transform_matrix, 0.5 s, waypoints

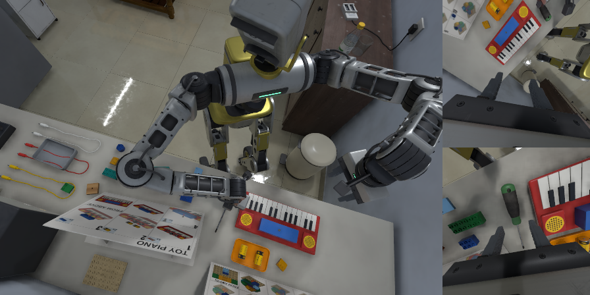R 355 -176 76, 0 0 -100, 64 77 0, 52. L 434 77 375, -1 0 -100, -100 5 1, 56. Base. Camera 478 -294 937, -37 16 -92, 27 96 6
right matrix: -0.766 0.643 -0.001 0.355 0.643 0.766 0.001 -0.176 0.001 0.000 -1.000 0.076; gripper: 0.052
left matrix: -0.047 -0.999 -0.006 0.434 -0.999 0.046 0.004 0.077 -0.003 0.006 -1.000 0.375; gripper: 0.056
base: 0.000 0.000 0.000

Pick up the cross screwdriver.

right matrix: -0.765 0.644 0.001 0.355 0.644 0.765 0.001 -0.176 0.000 0.001 -1.000 0.073
left matrix: 0.000 -1.000 0.001 0.437 -1.000 0.000 -0.003 0.077 0.003 -0.001 -1.000 0.377
